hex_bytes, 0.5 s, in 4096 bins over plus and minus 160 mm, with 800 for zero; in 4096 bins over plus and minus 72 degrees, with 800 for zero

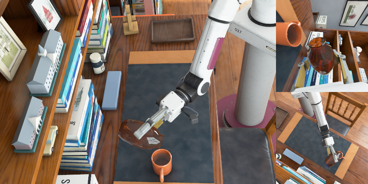R -97 988 650, -73 12 -67, 11 -95 -29, 81. Camera 1143, -8 76 65, 99 10 0

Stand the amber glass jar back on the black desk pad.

6636F57DA8957ECB6B813
